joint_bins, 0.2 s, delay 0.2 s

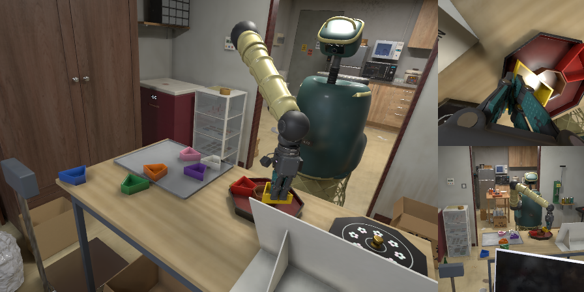R joints 132 6 48 95 -44 -60 -74, 711 105 118, -1 0 -100, -73 -69 1, 2. Torso joints 530. Camera 1378 352 565, -73 -55 -40, -63 77 9

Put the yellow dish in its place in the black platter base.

127 126 127 127 127 129 128 0 128
